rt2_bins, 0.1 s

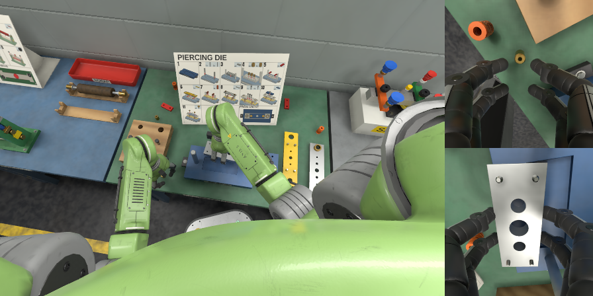R 388 -85 67, 0 -1 -100, -88 48 -1, 50, tips 18 -33 146, 18 33 146, -18 33 146, -18 -33 146. L 347 157 53, 0 0 -100, 61 -79 -1, 26, tips 19 21 147, 18 -21 146, -18 -21 146, -18 21 146. Base. Head -13 67. Camera 90 -13 829, 38 -9 -92, -23 -97 0

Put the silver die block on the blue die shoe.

0 118 132 126 128 128 134 184 128 128 128 128 128 128 128 128 128 128 128 128 128 128 128 128 128 128 203 128 128 128 128 128 128 128 128 128 128 128 128 128 128 128 128 128
